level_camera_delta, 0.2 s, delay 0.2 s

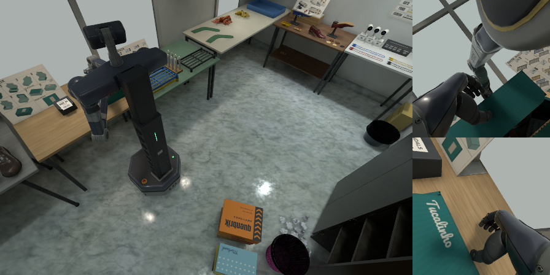R -915 1124 1385, 20 98 -5, -95 21 24, 59, tips 16 10 124, 22 84 125, 4 84 125, -13 85 122, -27 87 109. L -774 1002 1242, -35 72 59, 37 69 -62, 44, tips 15 -12 125, 21 -72 125, 4 -72 125, -12 -72 122, -27 -75 109. Base. Camera 1976, 4 80 59, 100 -5 0

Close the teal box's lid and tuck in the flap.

R500500500500500500504t500496501i500501501m500500500l500500500 L497524501509500505492t497491499i500500500m500499500r500500500l500500500 B500500500
